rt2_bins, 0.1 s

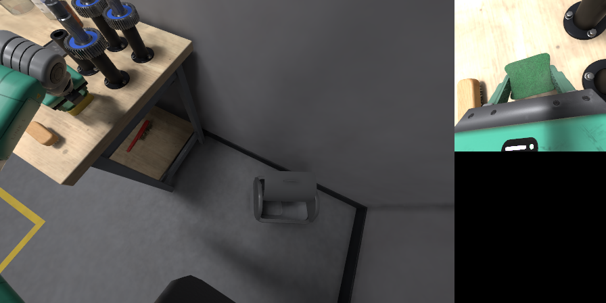R 314 609 923, 2 60 -80, 100 -5 -1, 73. Base. Camera 250 26 1307, 32 17 -93, 46 -89 0

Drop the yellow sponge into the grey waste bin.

0 127 127 135 128 128 128 91 128 128 128
